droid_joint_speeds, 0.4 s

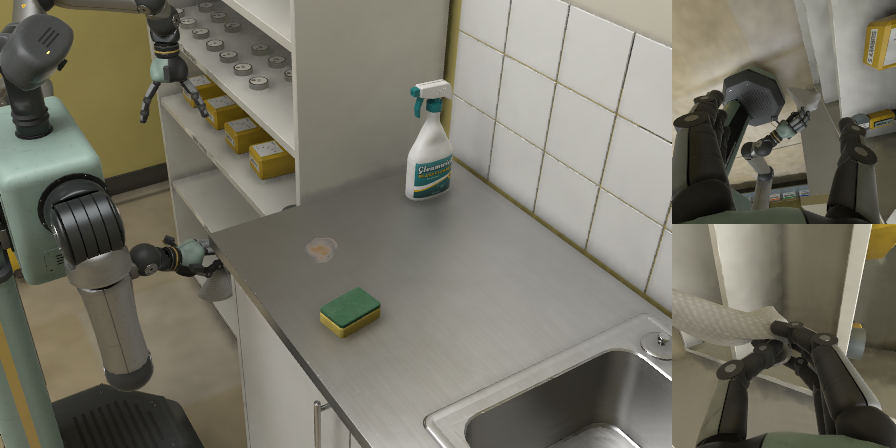R joints 2 5 -78 105 73 -32 -10, 432 88 646, 89 17 -43, 43 7 90, 4, tips 0 -10 145, 23 -5 144, 0 12 149, -23 1 146. L joints 153 56 -135 116 -83 39 -66, 428 323 950, -6 -13 -99, 90 -43 0, 126, tips 0 76 145, 23 -74 147, 0 -74 147, -23 -74 147. Torso joints 549. Camera -122 -1430 1875, 41 71 -58, 86 -50 0

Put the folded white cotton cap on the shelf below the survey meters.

[0.01, 0.00, -0.01, 0.00, 0.01, 0.00, 0.00, 1.00, 0.000, 0.000, 0.000, 0.000, 0.000, 0.000, 0.000, 0.000, 0.000, 0.000, 0.000, 0.000, 0.00, 0.00, -0.01, -0.01, 0.00, 0.00, -0.01, 0.00, 0.000, 0.000, 0.000, 0.000, 0.000, 0.000, 0.000, 0.000, 0.000, 0.000, 0.000, 0.000, -0.022]
